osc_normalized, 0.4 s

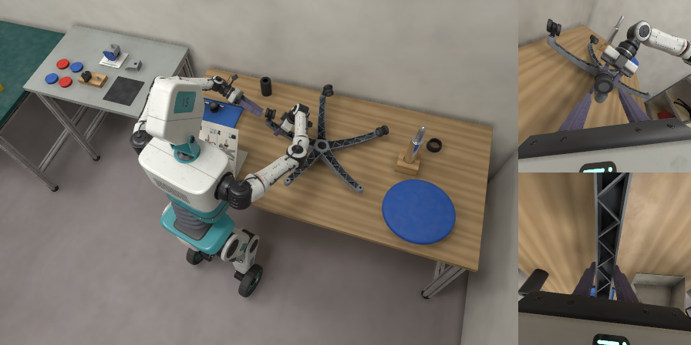R 594 -64 95, -5 50 -86, -100 -8 0, 39. L 585 36 198, 8 -90 -44, -71 -36 60, 66. Base. Camera -418 -763 1806, 38 33 -87, 53 -84 -9

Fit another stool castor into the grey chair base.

[0.000, 0.014, -0.058, -0.052, -0.002, -0.005, 0.57, -0.006, 0.147, -0.008, 0.105, -0.338, -0.167, -0.04, 0.000, 0.000, 0.000]
